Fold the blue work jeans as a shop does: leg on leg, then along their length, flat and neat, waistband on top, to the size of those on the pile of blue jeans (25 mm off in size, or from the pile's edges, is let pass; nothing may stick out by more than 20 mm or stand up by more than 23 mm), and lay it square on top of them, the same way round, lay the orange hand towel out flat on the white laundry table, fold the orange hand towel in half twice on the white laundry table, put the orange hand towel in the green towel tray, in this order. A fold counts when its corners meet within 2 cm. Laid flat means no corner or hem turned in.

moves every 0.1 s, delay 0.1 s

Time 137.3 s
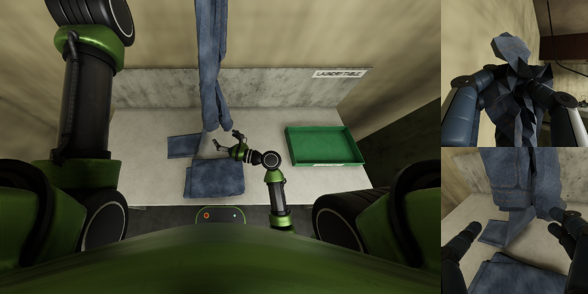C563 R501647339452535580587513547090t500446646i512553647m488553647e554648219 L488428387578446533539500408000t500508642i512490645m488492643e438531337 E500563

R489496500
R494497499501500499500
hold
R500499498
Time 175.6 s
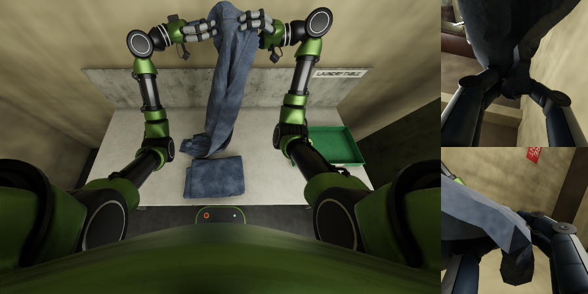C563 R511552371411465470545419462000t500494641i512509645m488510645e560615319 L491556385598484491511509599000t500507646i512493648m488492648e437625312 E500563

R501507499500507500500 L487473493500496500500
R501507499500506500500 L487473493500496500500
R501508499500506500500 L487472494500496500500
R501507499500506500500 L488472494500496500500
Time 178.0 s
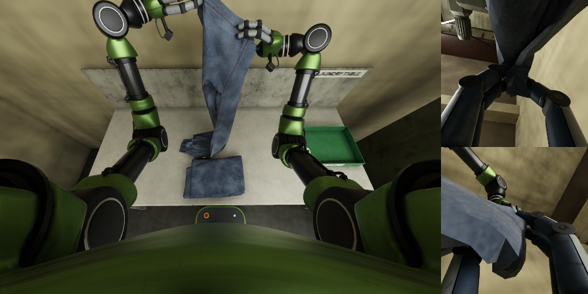C563 R511558373408465485538419455000t500494641i512509645m488511646e560623312 L482538382599485499502509600000t500505646i512493647m488492648e432617318 E500563

Rt500459505i500540501m500536501
Rt500460504i500539502m500536502
Rt500461497i500529499m500529499
Rt500472495m500514498
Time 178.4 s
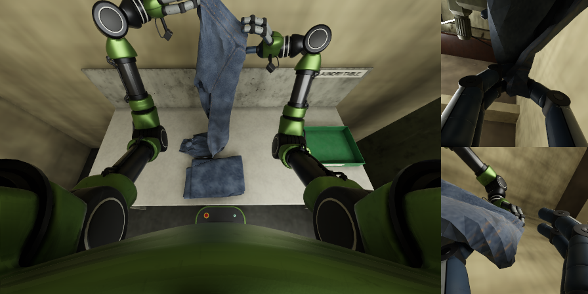C563 R511558372408465485538419455071t500455647i512544648m488543648e561623312 L482537383599484499502509600000t500505646i512493647m488493648e431617318 E500563

Rt500480495i500506499
L500498498
Rt500498500m500501500
Rt500503501
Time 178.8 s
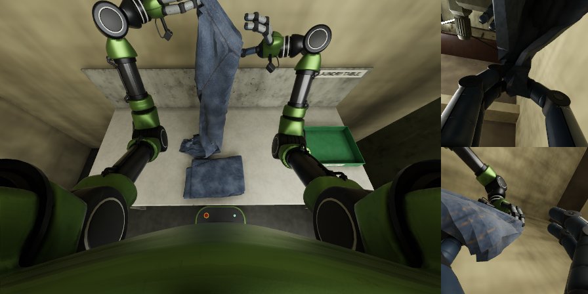C563 R511558372408465485538419455105t500431641i512553647m488553646e561623312 L482537383599484499502509600000t500505646i512493647m488493648e431617318 E500563

Rt500507502
Rt500509503
Rt500510503
Rt500509502
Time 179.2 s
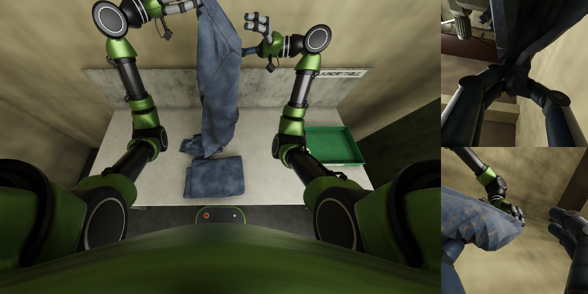C563 R511558372408465485538419455098t500438644i512553647m488553646e561623312 L482537383599484499502509600000t500505646i512493647m488493648e431617318 E500563

Rt500508502
R501499498t500507501
R506501499502501499500
R512504500503502499500t500501500
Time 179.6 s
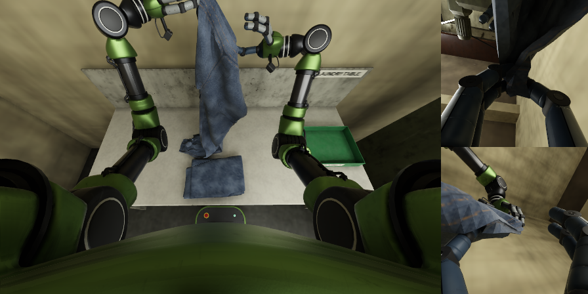C563 R511558372408465485538419455089t500447646i512553647m488553646e561623312 L482537383599484499502509600000t500505646i512493647m488493648e431617318 E500563

R518506501505504498500t500499500
R523507503507506497500t500498500
R529509504509507496500
R534511506511508495500
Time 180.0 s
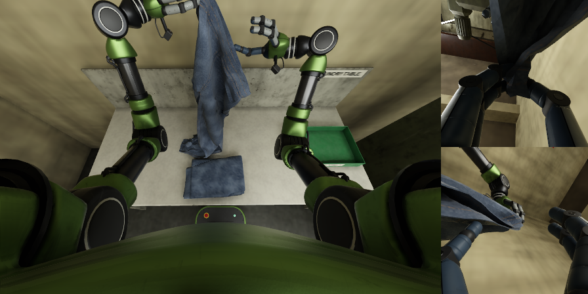C563 R517560374406468487534421449089t500447646i512553647m488553646e563623311 L482537383599484499502509600000t500505646i512493647m488493648e431617318 E500563

R538512507511509495500
R540512508512509495500
R540513508512510495500
R539514508513510495500
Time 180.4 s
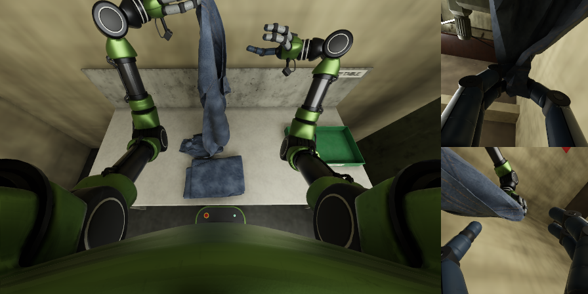C563 R529565377403475493524427436090t500446646i512553647m488553646e569624309 L482537383599484499502509600000t500505646i512493647m488493648e431617318 E500563

R536518507513510495500
R533522507514510494500
R527526505515509494500
R521529505516509493500
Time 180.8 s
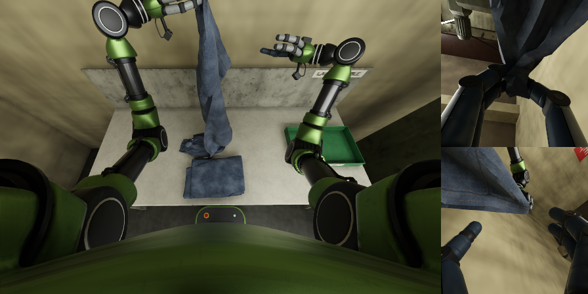C563 R541571380402482500512436424090t500446646i512553647m488553646e574625306 L482537383599484499502509600000t500505646i512493647m488493648e431617318 E500563

R514533504517508493500
R510535504518508492500
R507538504518508492500
R506539504518508492500
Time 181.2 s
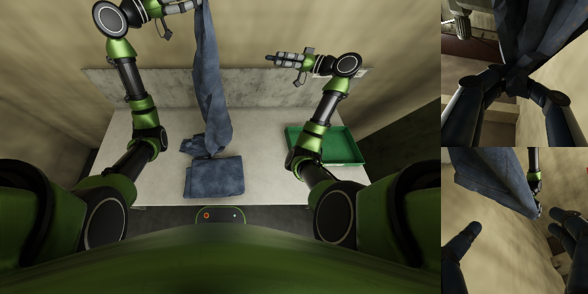C563 R546582382401489506500451413090t500446646i512553647m488553646e574630300 L482537383599484499502509600000t500505646i512493647m488493648e431617318 E500563

R505540504517508492500
R505539504517507493500
R505536504515507493500
R505531503513506494500
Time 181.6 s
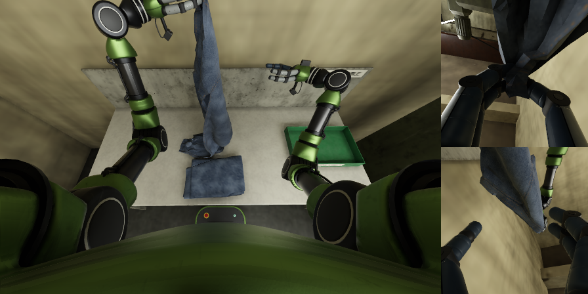C563 R548595384401496513489470405090t500446646i512553647m488553646e572636293 L482537383599484499502509600000t500505646i512493647m488493648e431617318 E500563

R504524502511505495500
R503517501508504497500
R501510500505502498500
hold
